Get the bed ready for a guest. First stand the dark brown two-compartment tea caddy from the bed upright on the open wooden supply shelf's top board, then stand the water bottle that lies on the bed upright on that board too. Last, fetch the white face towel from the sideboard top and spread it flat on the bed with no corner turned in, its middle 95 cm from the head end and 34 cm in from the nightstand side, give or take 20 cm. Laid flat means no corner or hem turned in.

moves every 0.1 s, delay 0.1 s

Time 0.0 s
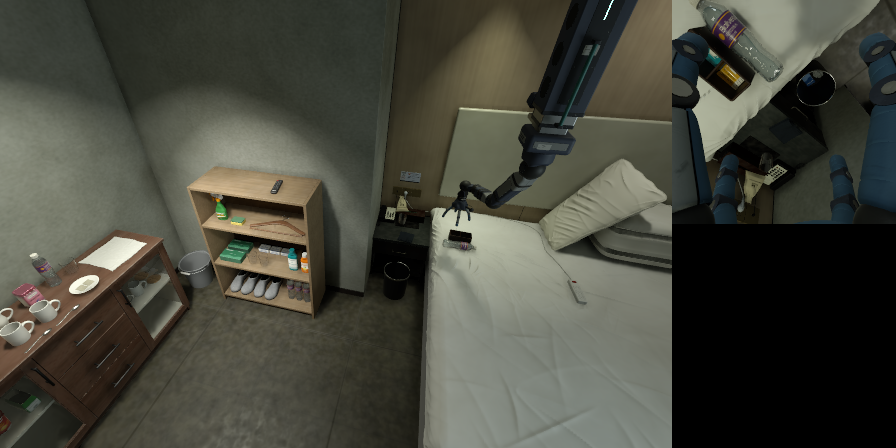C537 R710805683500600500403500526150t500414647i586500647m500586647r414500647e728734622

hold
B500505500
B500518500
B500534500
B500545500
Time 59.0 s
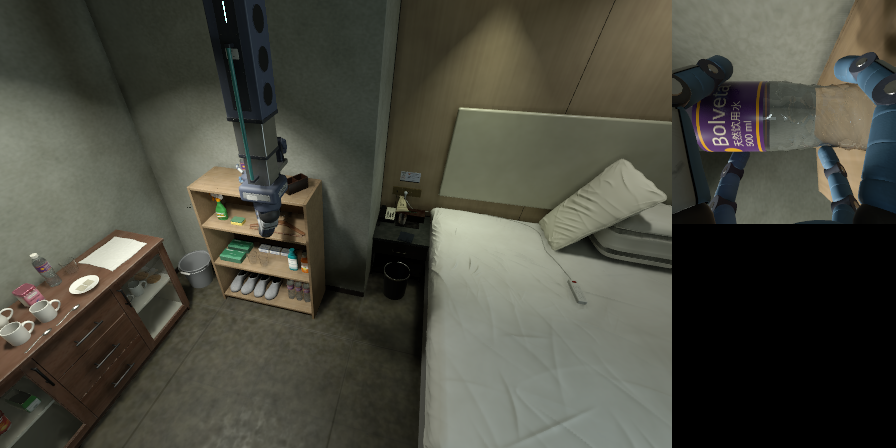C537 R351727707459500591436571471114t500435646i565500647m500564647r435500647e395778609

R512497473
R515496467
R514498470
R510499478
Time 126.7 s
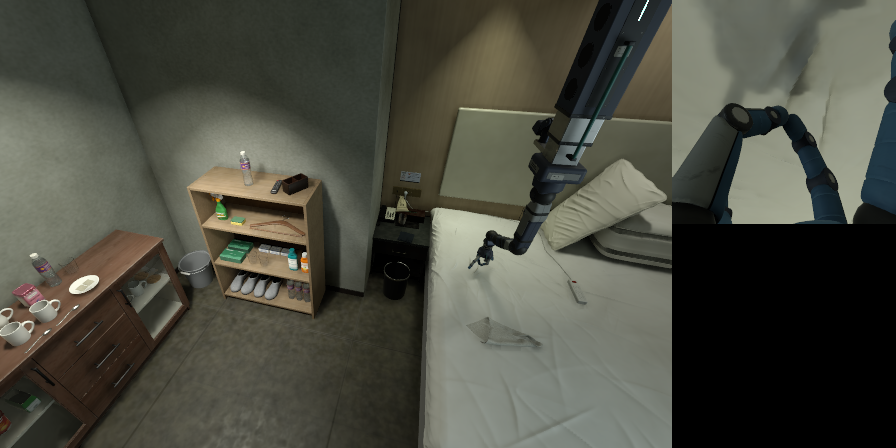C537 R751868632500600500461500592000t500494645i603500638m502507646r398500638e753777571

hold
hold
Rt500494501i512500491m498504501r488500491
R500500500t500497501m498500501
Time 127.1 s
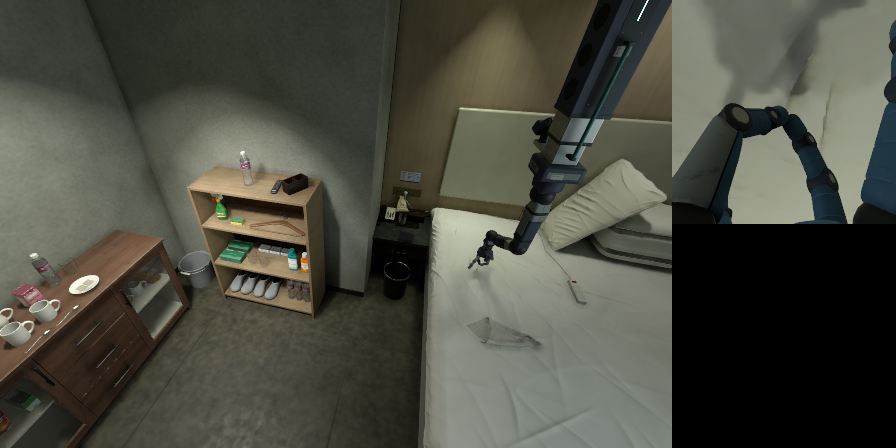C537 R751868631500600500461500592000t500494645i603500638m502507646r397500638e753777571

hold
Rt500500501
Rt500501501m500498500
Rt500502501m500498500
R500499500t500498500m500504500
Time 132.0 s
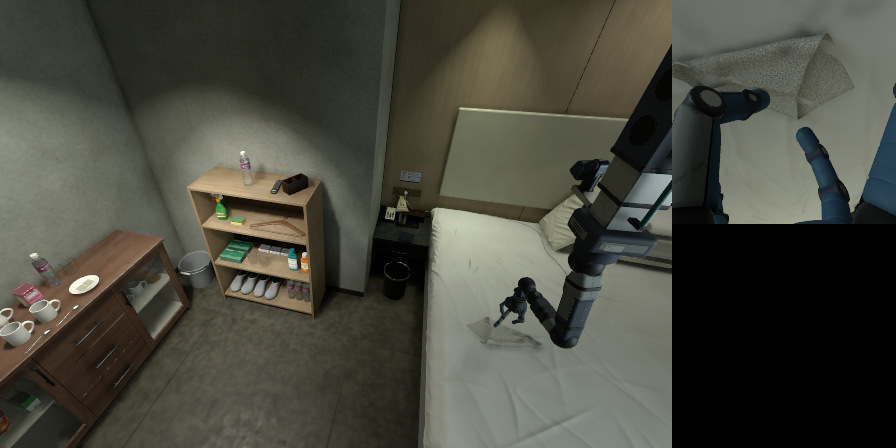C537 R725833496500600500449500586040t500472646i614500629m500528647r386500629e730773429

hold
R501508504500497500500m500499500
R501517508500494500500t500501499m500497499
R502525512500492500500t500505498i498500502m500492497r501500501
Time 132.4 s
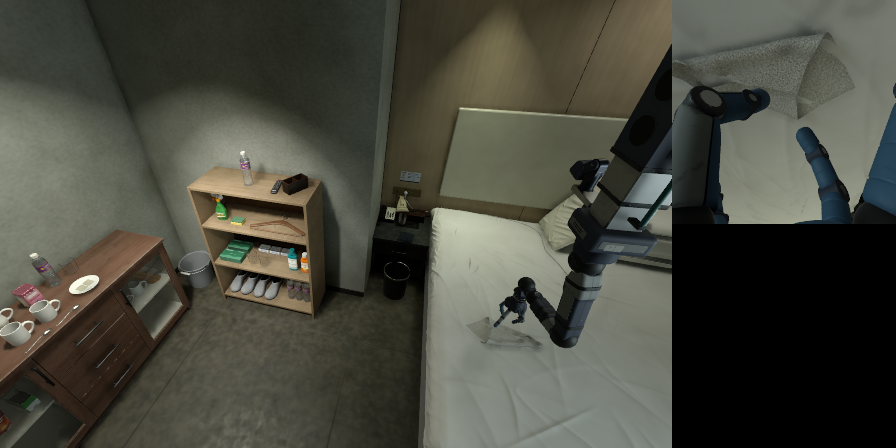C537 R726836497500600500447500585040t500472646i614500629m500528647r386500629e730774431

R503531515500489500500t500501500i500500499m500499500r500499500
R504535515501488500500t500503499i498500501m500495498r501500501
R505537514501487500500t500507498i496500503m500490497r503500503
R505537512500486500500t500499501i503500498m500501501r499500500
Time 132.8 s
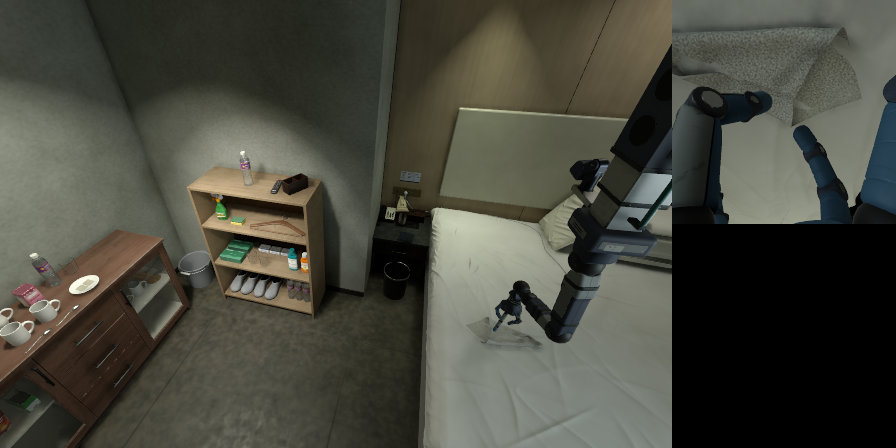C537 R727850503500600500433500575032t500475645i611500633m500523645r386500629e729776439

R505537511500487500500i504500497m500506502
R504537507501491500500m500508503
R502535504501494500500i504500496
R501528501
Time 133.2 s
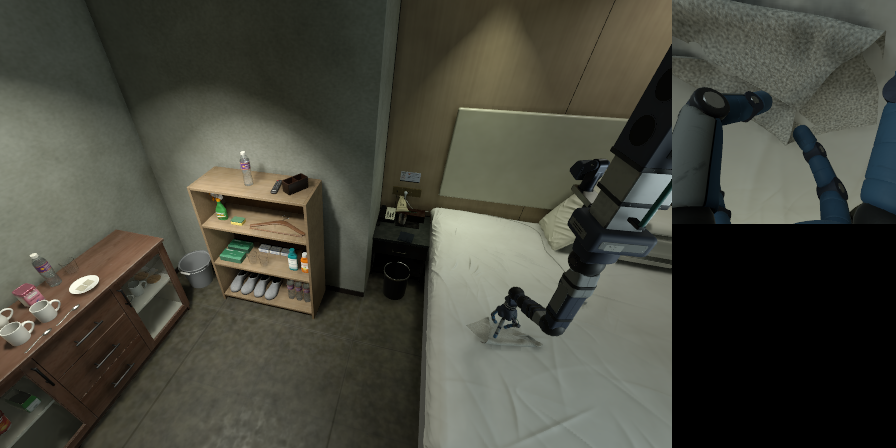C537 R729867507500600499422500562036t500474646i612500631m500525646r385500629e728776447

R500520500
R500514499
R500510500
R500506499
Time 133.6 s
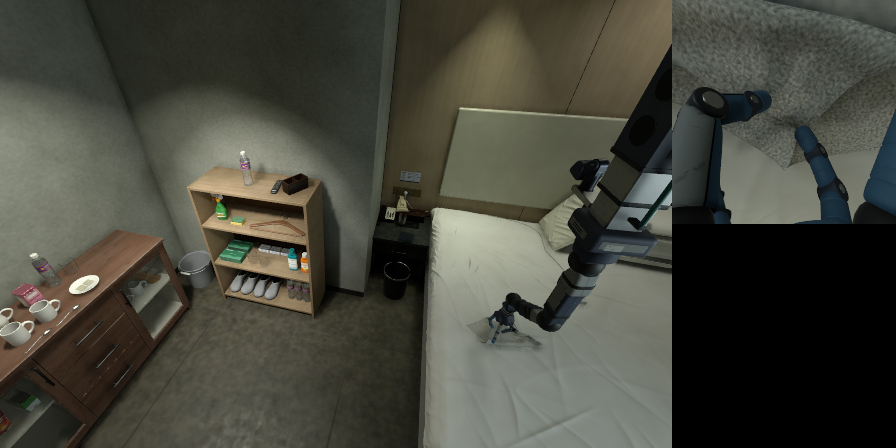C537 R729875507500600500421500561037t500474646i614500629m500526647r385500629e728777451

hold
hold
hold
hold
R500501500
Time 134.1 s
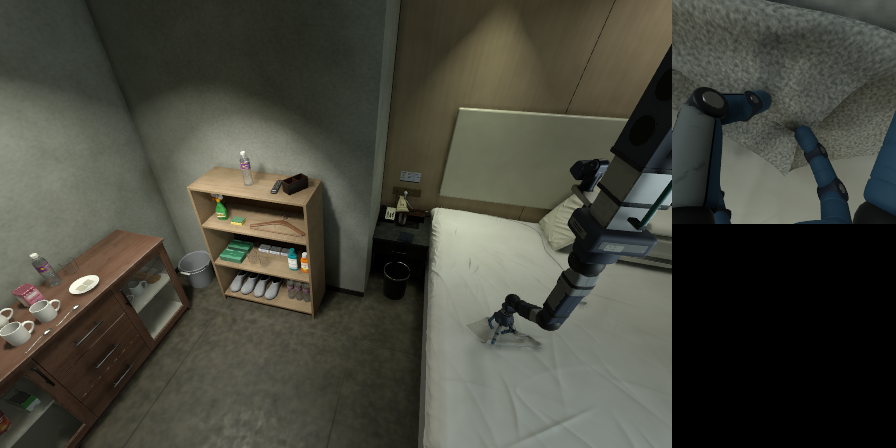C537 R729876507500600500421500561037t500474646i614500629m500526647r385500629e728777451

hold
R500501500
R500501500
hold
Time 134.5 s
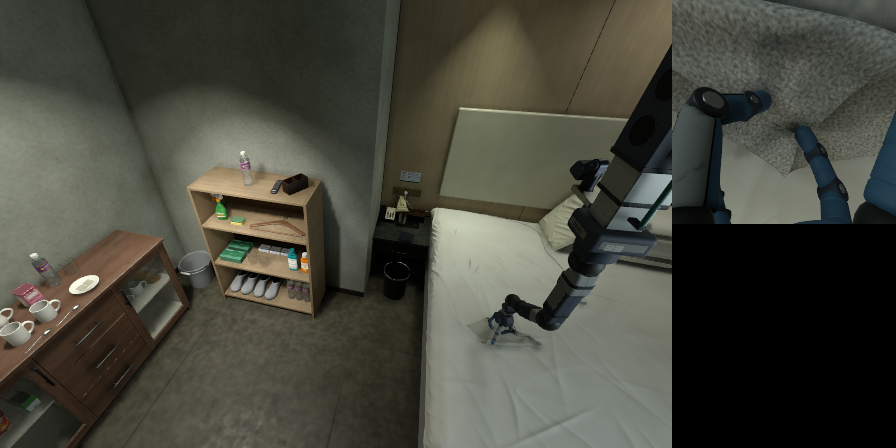C537 R729877507500600500421500561037t500474646i614500629m500526647r385500629e728777451

hold
R500501500
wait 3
R500501500
hold
R500502500
hold
hold
Rm499501500
hold
Rm499502501
hold
Rt500500501
Rt500501501m499500501
Rt500504500m500496500
Rt500505500
Rt500506500m500495500
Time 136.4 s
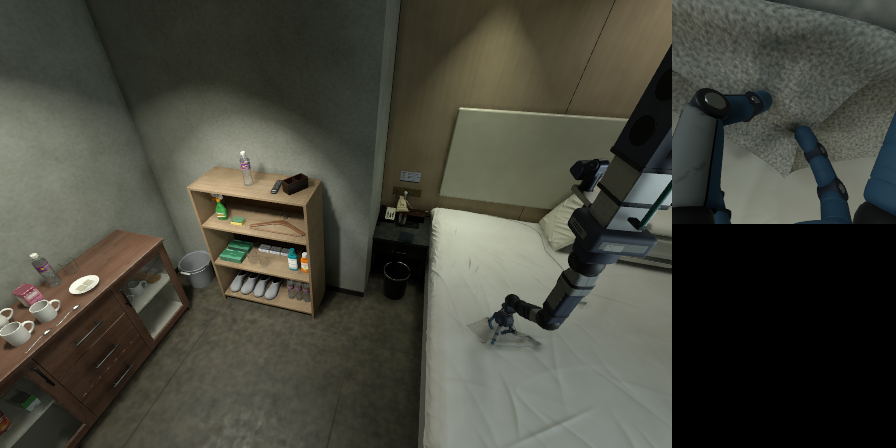C537 R729877507500600500421500561032t500476647i614500629m500524646r385500629e728777452

Rt500505500m500495500
Rt500505500m500495500
Rt500506500m500495500
Rt500506500m500495500
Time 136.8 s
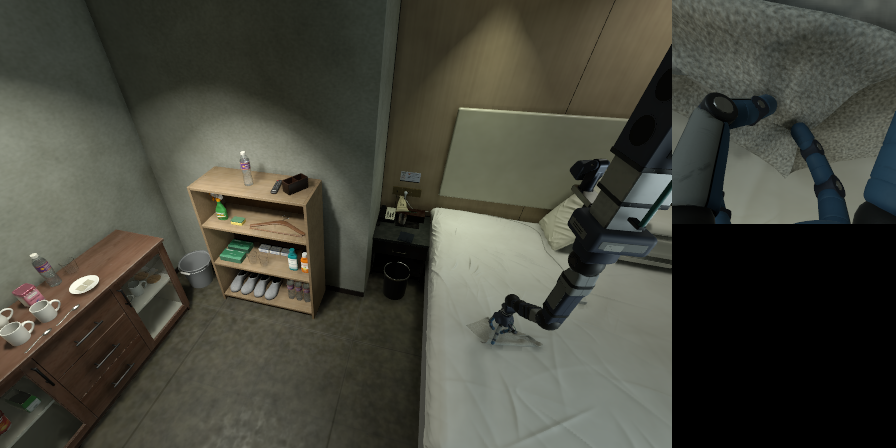C537 R729877507500600500421500561022t500481647i614500629m500519647r385500629e728777452

Rt500506500m500495500
R499502500t500506500m500495500
Rt500506500m500495500
Rt500506500m500495500
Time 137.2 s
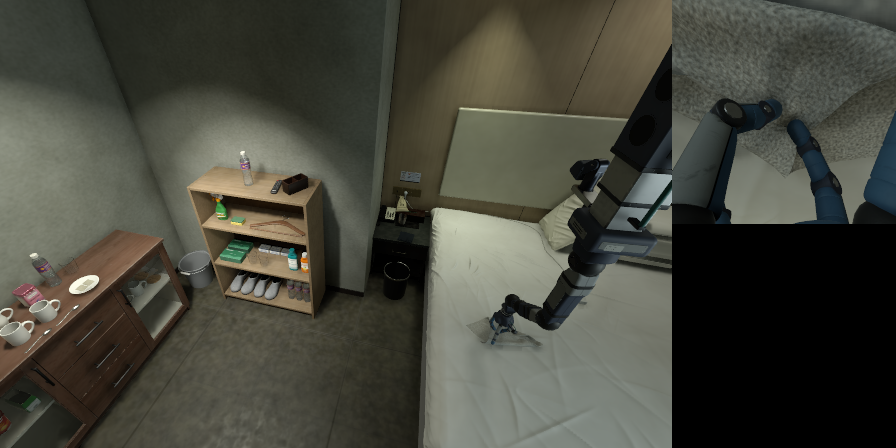C537 R730877507500600500421500561010t500488647i614500629m500514647r385500629e728777452

Rt500506500m500494500
Rt500506500m500494500
Rt500506500m500494500
Rt500506499m500494499
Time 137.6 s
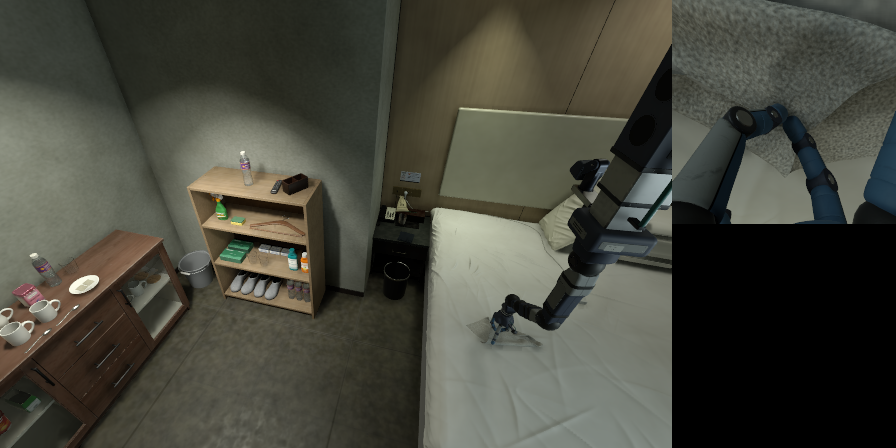C537 R729877507500600500421500561000t500495647i614500629m500508647r385500629e728777452

Rt500505499m500493500
Rm500492502
R500502499t500508496i500500501m500488497
Rt500521487i496500503m499476482r503500503
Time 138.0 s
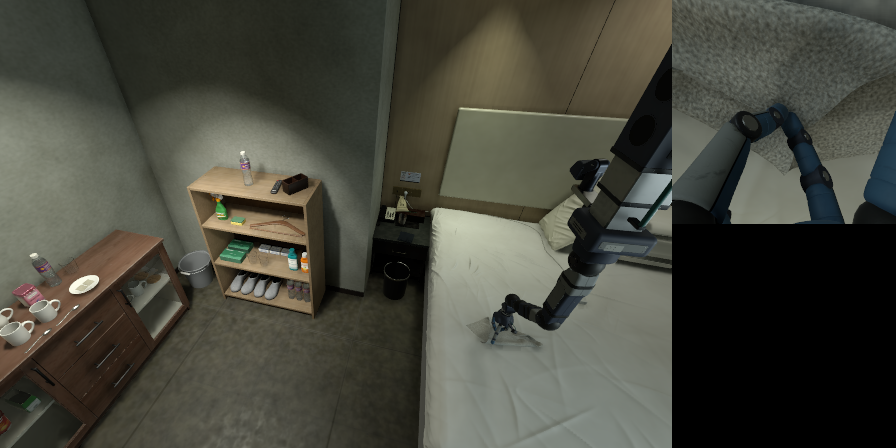C537 R729876508500600500421500561000t500493650i614500629m501504650r385500629e728777451

Rt500532478i494500505m499464466r506500505
Rt500534475i494500505m499461462r507500505
R501502498t500532476i494500505m499460464r506500505
Ri494500505r506500505
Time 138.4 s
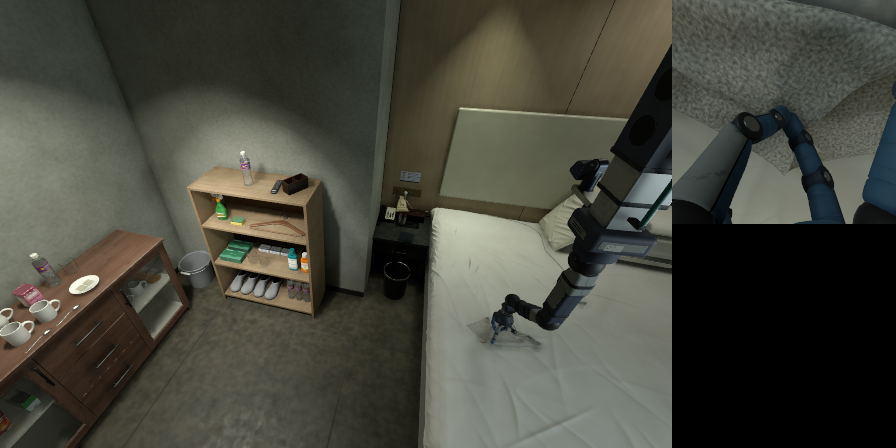C537 R729877508500600500421500561000t500497648i608500634m501506648r392500635e728777452

Ri493500505r507500505
Ri493500504
Ri493500504r504500503
Ri493500504r505500503
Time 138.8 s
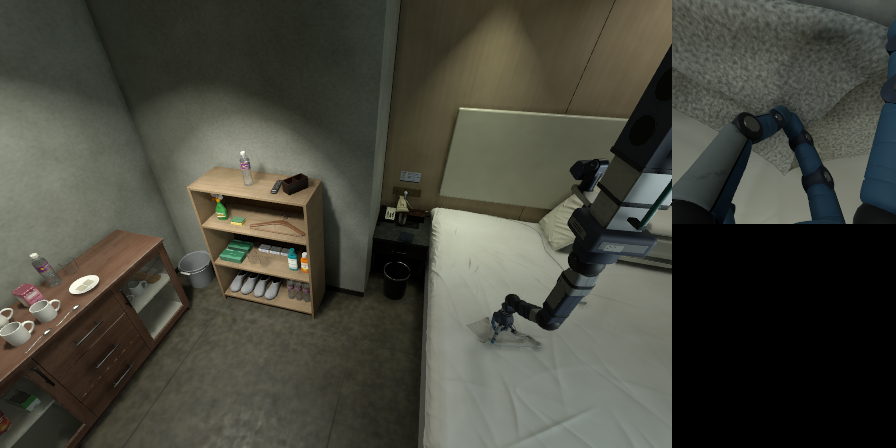C537 R729877508500600500421500561000t500497648i600500640m501506648r399500640e728777452

Ri493500504
Ri493500504r502500501
Ri494500503r502500501
Rr502500501
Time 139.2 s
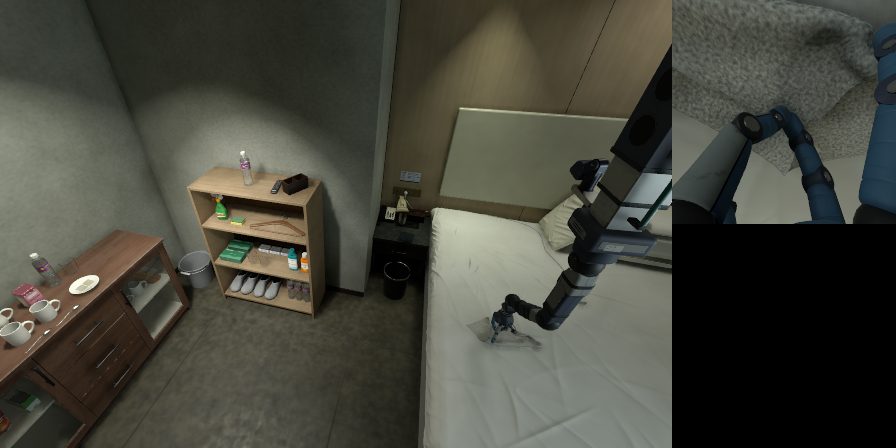C537 R729877508500600500421500561000t500497648i592500644m501506648r403500642e728777452

hold
Rr502500501
R500500500500500500500i499500500r502500501
R501494500r502500501
R501487501r502500501
R501482502499501500500
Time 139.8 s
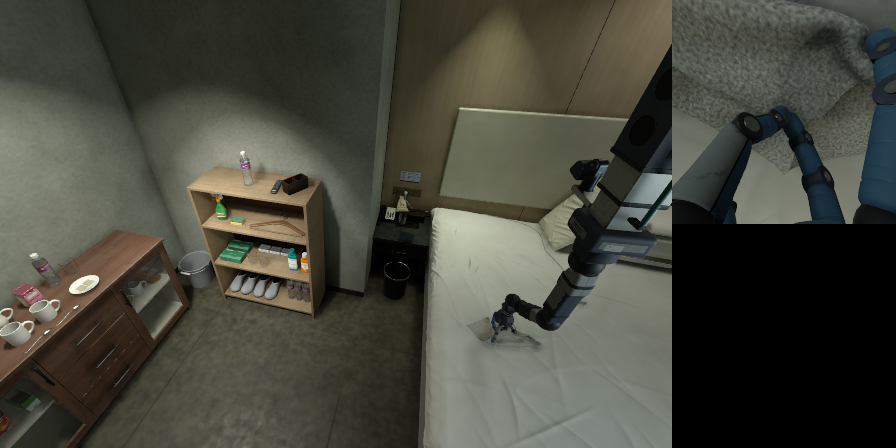C537 R729875508500600500421499561000t500497648i590500645m501505648r406500644e728777450

R501481502r502500501
R501488502
R501496500
hold
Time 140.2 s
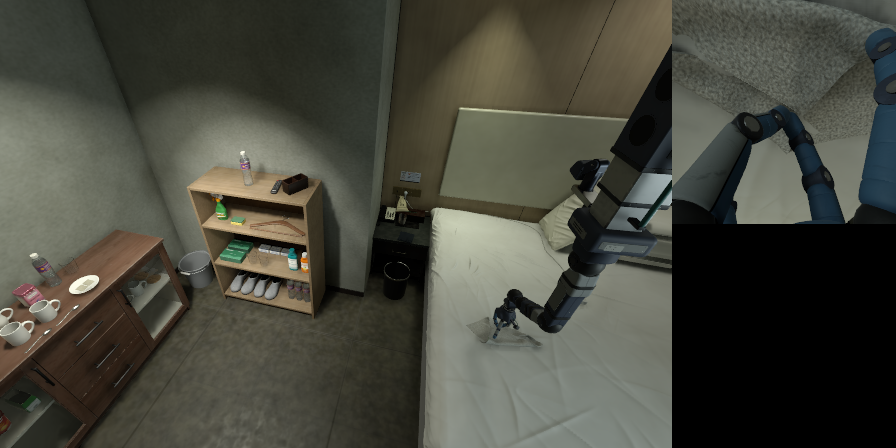C537 R730868508500600500422500562000t500497648i590500645m501505648r407500644e728777448

Rt500499498i511500495m499499498r492500495
Ri517500491r486500491
Rt500498498i518500489m499499498r484500489
Rt500507495i508500494m499489493r492500495
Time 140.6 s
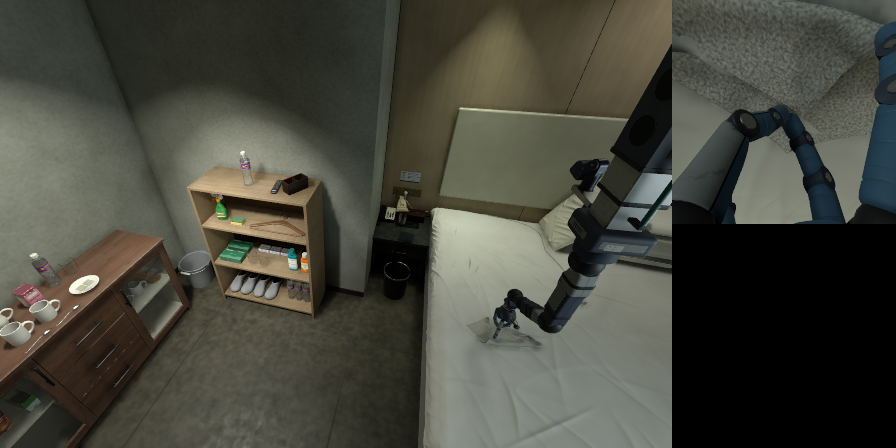C537 R730868508500600500421500562000t500494647i602500639m501507648r399500639e728777448

R498500499500502500500t500504497i503500497m499492495r496500497
R495500497500506500500t500492500i504500497m499506499r496500498
R492499494500511500500t500479500i507500495m499521500r494500495
R490498491500515500500t500474502i507500495m500526501r493500495
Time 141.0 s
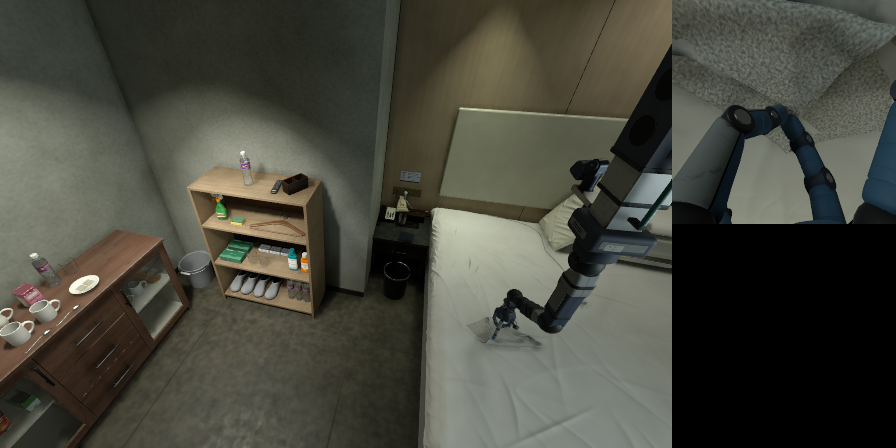C537 R728868507500600500426500567002t500490646i609500634m500508646r391500634e728776447

R489498489500517500500t500482500m500521501
R489499489500517500500
R490498489500517500500m500504500
R490498490500518500500
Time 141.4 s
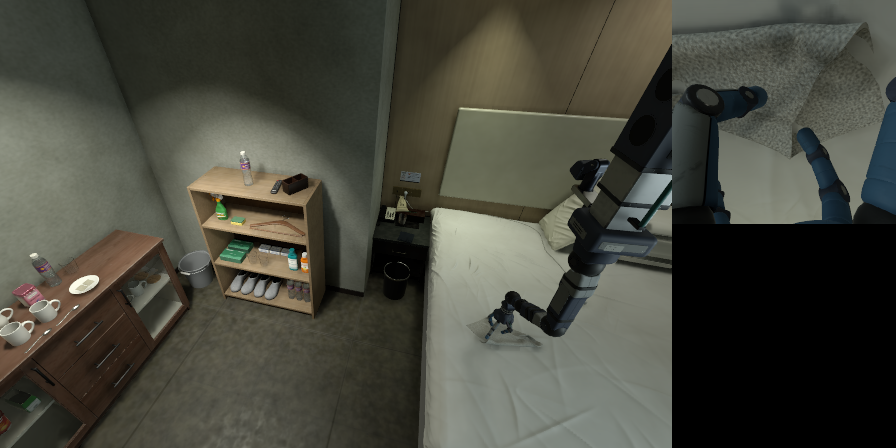C537 R724867503500600500445500584047t500469646i614500630m500531647r386500629e730776442

R491498489500518500500i501500499
R491498488500517500500t500501500m500499500
R491497488500517500500
R492497488500518501500
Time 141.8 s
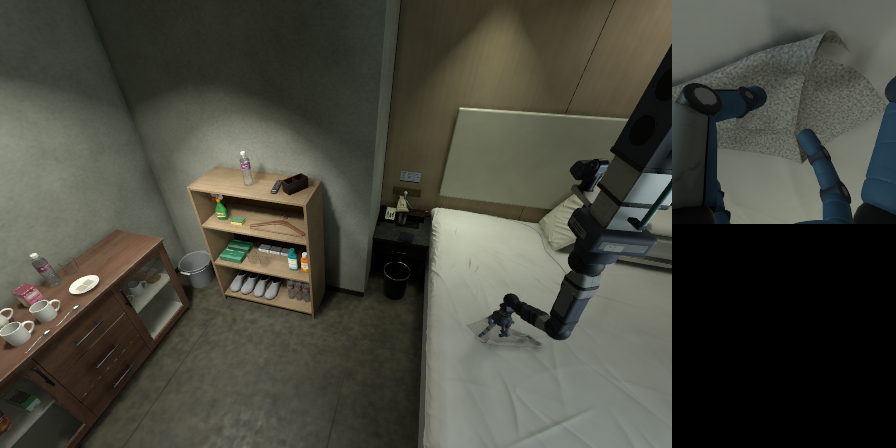C537 R720866498501600500470500595047t500469646i613500630m500531647r386500629e732775438

R493497488500518501500
R494498487500517500500
R494503490500516500500
R495512491500514500500
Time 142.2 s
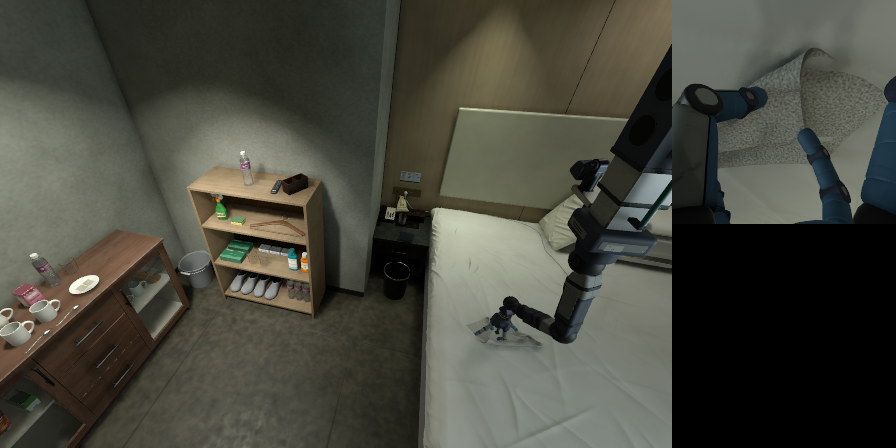C537 R716865493501600500496500600045t500469646i613500630m500531647r386500629e734775435

R496518494500510501500
R498520497
R500518499500501500500
R500514499
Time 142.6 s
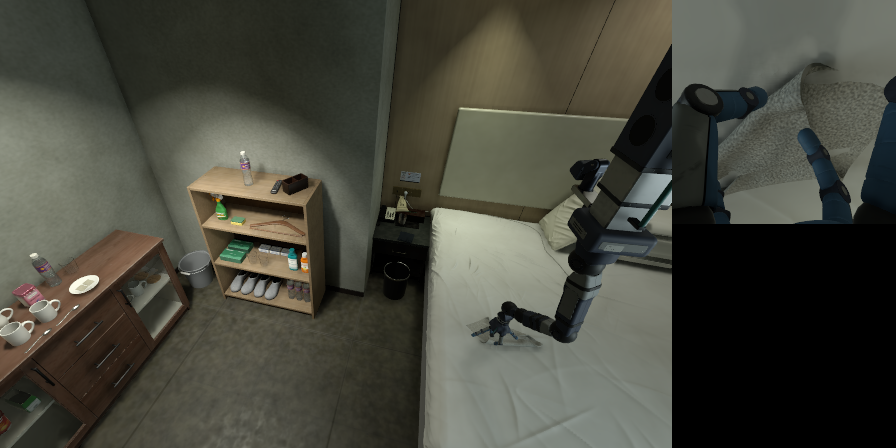C537 R715873490500600500508500600045t500469646i613500630m500530647r386500629e734775437

R500509500
hold
hold
hold
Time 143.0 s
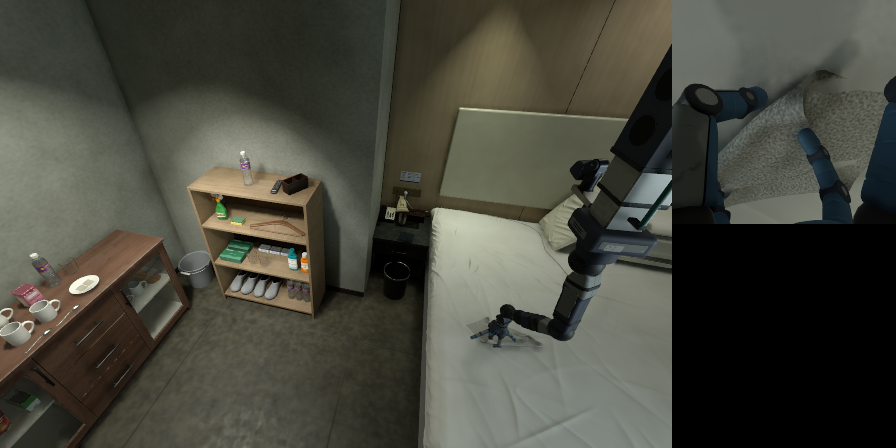C537 R715876490500600500508500600045t500469646i613500630m500530647r386500629e733775439

hold
hold
R500501500
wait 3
Rt500503500m500496500
Rt500504500m500495500
Rt500504500m500495500
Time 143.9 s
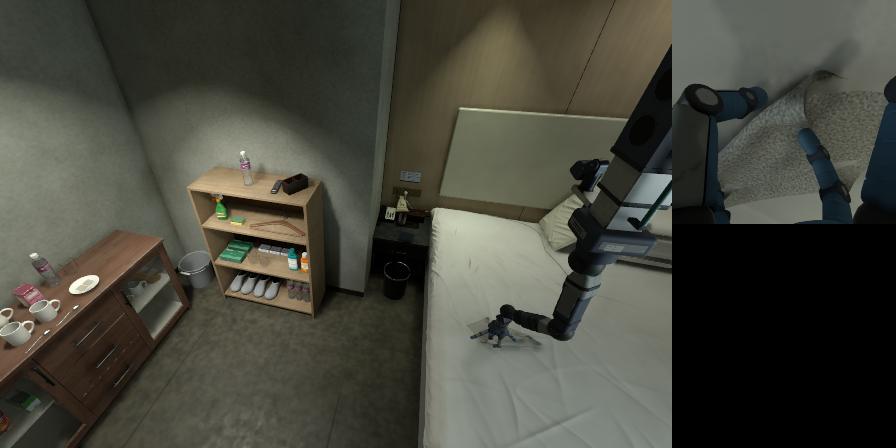C537 R715877490500600500508500600042t500471646i613500630m500529647r386500629e733775439

Rt500504501m500494500
Rt500504501m500494500
Rt500505500m500494500
Rt500506500m500494500
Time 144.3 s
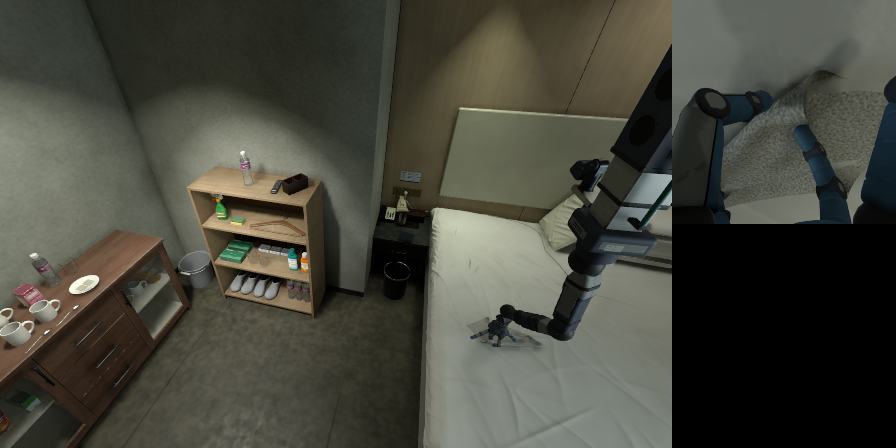C537 R715877490500600500508500600031t500476647i613500630m500522647r386500629e733775439

Rt500506500m500494500
Rt500505500m500494500
Rt500506500m500494500
R500501500t500506500m500494500
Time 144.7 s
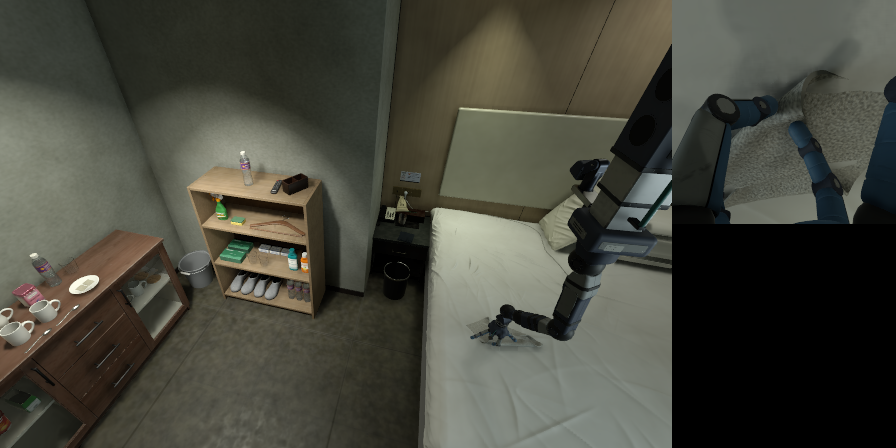C537 R715877490500600500508500600017t500483647i613500630m500516647r386500629e733775439

Rt500506499m500494499
Rt500506499m500493499
R500501499t500506500m500494500
Rm500494500
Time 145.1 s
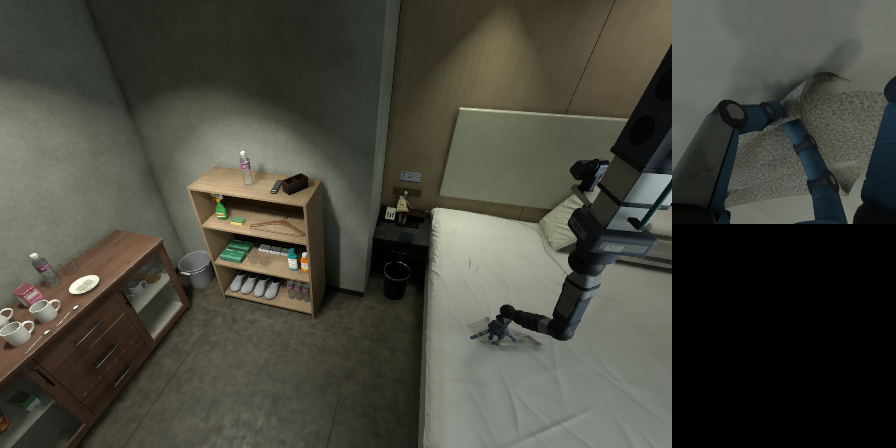C537 R715877490500600500508500600004t500490647i613500630m500510647r386500629e733775439

Rt500506499m500494499
Rt500512493i500500499m500483490r502500502
Rt500523485i497500502m500469477r506500505
Rt500530478i494500505m500459465
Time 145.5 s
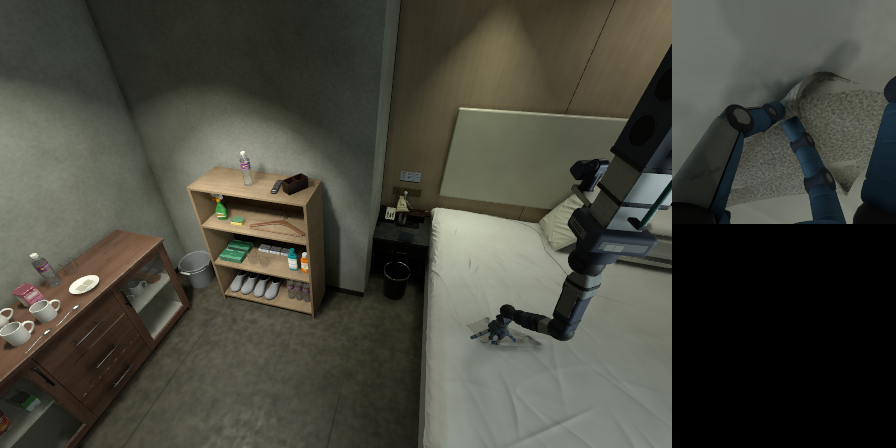C537 R715877490500600500508500600002t500491648i612500632m500508648r386500630e733775439

R500502499i494500505m500460466r506500505
Ri495500503r506500505
Ri496500502r506500505
Ri497500502r507500505
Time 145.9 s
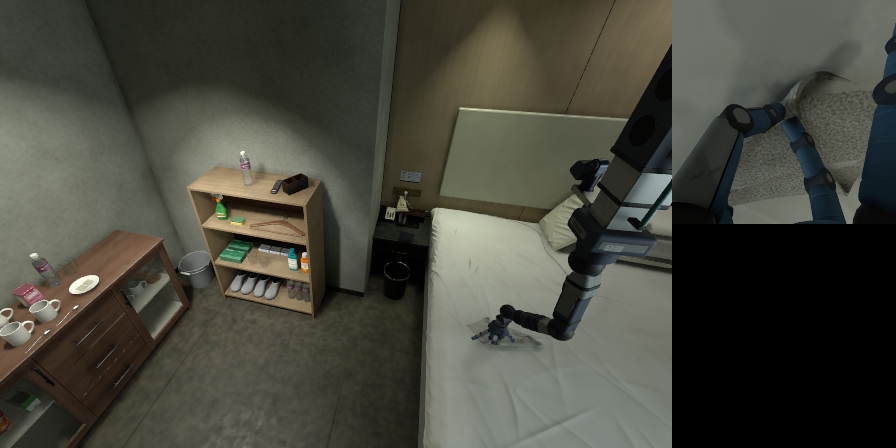C537 R715877490500600500508500600000t500491647i603500639m500507647r393500636e733775439

Ri493500504r504500503
hold
Ri495500503r502500501
Ri496500502r501500501
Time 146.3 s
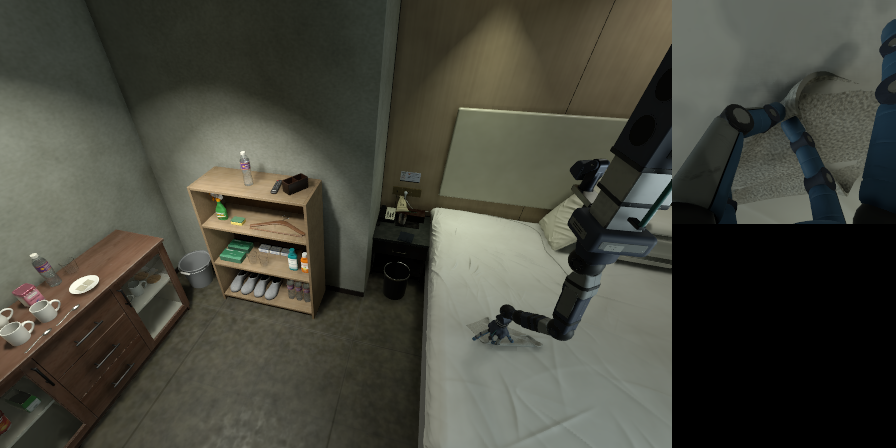C537 R715877490500600500508500600000t500491647i596500642m500507647r398500640e733775439

R501501501i496500502
R502498505500501500500i497500501r502500501
R502496511500502500500i497500501r501500501
R502497516
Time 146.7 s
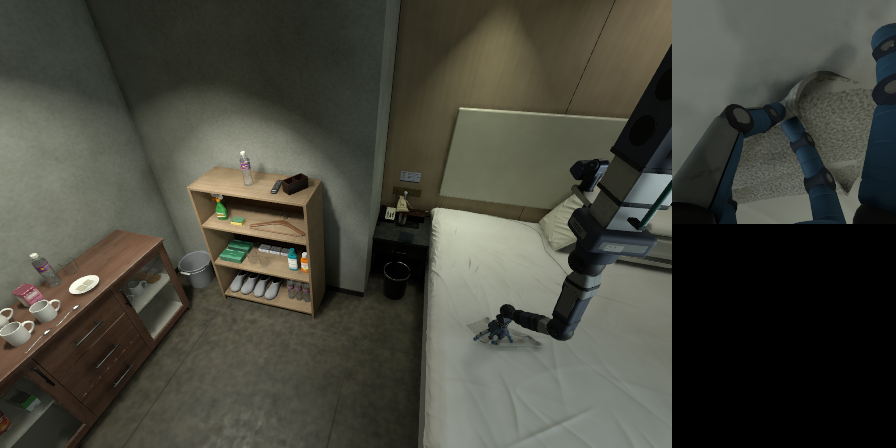C537 R716876492500600500509500600000t500491647i592500644m500507647r401500641e732776440

R502499517500500500500i498500501r501500501
R503500517500499500500i498500501r500500499
R504500517500499500500r499500499
R504499516500499500500
